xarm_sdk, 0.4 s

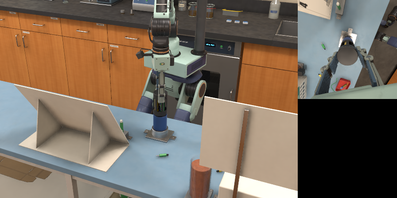R 494 284 1001, 0 0 -100, -74 -67 0, 56. Camera 1574 1042 1691, -70 -53 -48, -60 80 -1
arm.set_servo_cartesian([493.6, 284.4, 1001.4, -179.8, 0.0, -47.7])
arm.set_gripper_position(345)

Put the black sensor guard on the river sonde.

arm.set_servo_cartesian([494.0, 286.5, 998.8, -179.8, 0.0, -83.2])
arm.set_gripper_position(286)
